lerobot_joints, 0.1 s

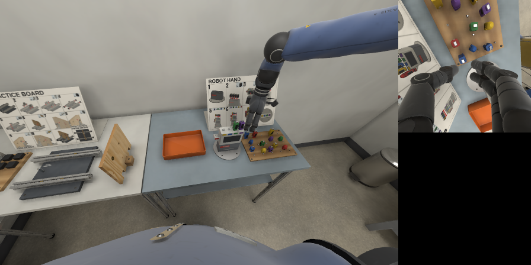R joints 119 40 -122 118 -69 20 -4, 645 -211 110, -12 3 -99, -97 20 12, 25, tips 0 -24 177, 15 23 178, -15 23 178. Torso joints 580. Base. Camera 134 2 612, 65 6 -75, 9 -100 0
{"j1.pos": 119.0, "j2.pos": 40.1, "j3.pos": -121.8, "j4.pos": 118.0, "j5.pos": -69.3, "j6.pos": 20.4, "j7.pos": -4.1, "grip.pos": 16, "thumb_x.pos": 0.0, "thumb_y.pos": -24.3, "thumb_z.pos": 176.9, "index_x.pos": 15.2, "index_y.pos": 22.9, "index_z.pos": 177.8, "middle_x.pos": -15.2, "middle_y.pos": 23.1, "middle_z.pos": 178.1, "t1.pos": 579.5, "forward.pos": 0.0, "left.pos": 0.0, "turn_left.pos": 0.0}

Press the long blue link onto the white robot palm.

{"j1.pos": 117.9, "j2.pos": 39.8, "j3.pos": -122.0, "j4.pos": 117.7, "j5.pos": -69.1, "j6.pos": 19.3, "j7.pos": -3.1, "grip.pos": 16, "thumb_x.pos": 0.0, "thumb_y.pos": -24.3, "thumb_z.pos": 176.9, "index_x.pos": 15.2, "index_y.pos": 22.8, "index_z.pos": 177.8, "middle_x.pos": -15.2, "middle_y.pos": 23.2, "middle_z.pos": 178.0, "t1.pos": 579.5, "forward.pos": 0.1, "left.pos": 0.0, "turn_left.pos": 0.0}
